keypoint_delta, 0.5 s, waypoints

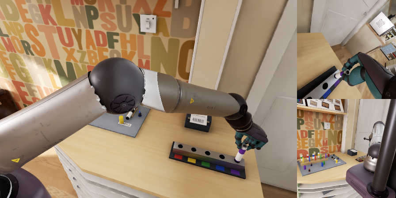R 351 515 413, 2 100 -2, 99 -1 14, 8, tips 15 33 124, 23 53 124, 5 59 125, -10 43 56, -22 42 51. Base. Camera 643, 0 59 80, 100 0 0

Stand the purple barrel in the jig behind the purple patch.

R500514500508500501491500498t499517494i499497499m500487493r500499500l501499501 B500500500
